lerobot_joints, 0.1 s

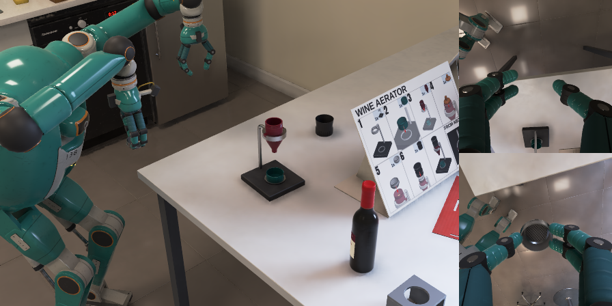R joints 129 78 -71 115 -63 100 -60, 421 -187 239, 0 0 -100, 64 -77 0, 34, tips 0 -26 145, 12 25 147, -12 25 146. L joints 100 86 -45 109 -74 109 91, 454 301 211, 0 0 -100, 77 64 0, 46, tips 0 32 145, 12 -31 147, -12 -31 147. Torso joints 386. Base. Camera 962 -1344 979, -21 82 -54, 98 21 -6
{"right_j1.pos": 129.2, "right_j2.pos": 77.7, "right_j3.pos": -71.4, "right_j4.pos": 115.2, "right_j5.pos": -63.2, "right_j6.pos": 99.5, "right_j7.pos": -59.9, "right_grip.pos": 27, "right_thumb_x.pos": 0.0, "right_thumb_y.pos": -25.8, "right_thumb_z.pos": 145.4, "right_index_x.pos": 11.5, "right_index_y.pos": 25.5, "right_index_z.pos": 146.7, "right_middle_x.pos": -11.5, "right_middle_y.pos": 25.3, "right_middle_z.pos": 146.3, "left_j1.pos": 100.0, "left_j2.pos": 86.2, "left_j3.pos": -45.4, "left_j4.pos": 109.2, "left_j5.pos": -73.6, "left_j6.pos": 108.5, "left_j7.pos": 91.5, "left_grip.pos": 36, "left_thumb_x.pos": 0.0, "left_thumb_y.pos": 31.9, "left_thumb_z.pos": 145.3, "left_index_x.pos": 11.5, "left_index_y.pos": -30.8, "left_index_z.pos": 146.8, "left_middle_x.pos": -11.5, "left_middle_y.pos": -30.9, "left_middle_z.pos": 147.0, "t1.pos": 385.7, "forward.pos": 0.0, "left.pos": 0.0, "turn_left.pos": 0.0}

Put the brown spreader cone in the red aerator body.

{"right_j1.pos": 129.3, "right_j2.pos": 77.6, "right_j3.pos": -71.4, "right_j4.pos": 115.2, "right_j5.pos": -63.2, "right_j6.pos": 99.6, "right_j7.pos": -59.8, "right_grip.pos": 15, "right_thumb_x.pos": 0.0, "right_thumb_y.pos": -15.4, "right_thumb_z.pos": 142.8, "right_index_x.pos": 11.5, "right_index_y.pos": 17.2, "right_index_z.pos": 144.9, "right_middle_x.pos": -11.5, "right_middle_y.pos": 16.6, "right_middle_z.pos": 144.4, "left_j1.pos": 99.9, "left_j2.pos": 86.4, "left_j3.pos": -45.3, "left_j4.pos": 109.2, "left_j5.pos": -73.6, "left_j6.pos": 108.4, "left_j7.pos": 91.3, "left_grip.pos": 36, "left_thumb_x.pos": 0.0, "left_thumb_y.pos": 32.0, "left_thumb_z.pos": 145.2, "left_index_x.pos": 11.5, "left_index_y.pos": -30.8, "left_index_z.pos": 147.3, "left_middle_x.pos": -11.5, "left_middle_y.pos": -30.8, "left_middle_z.pos": 147.0, "t1.pos": 385.7, "forward.pos": 4.7, "left.pos": 18.4, "turn_left.pos": -1.7}
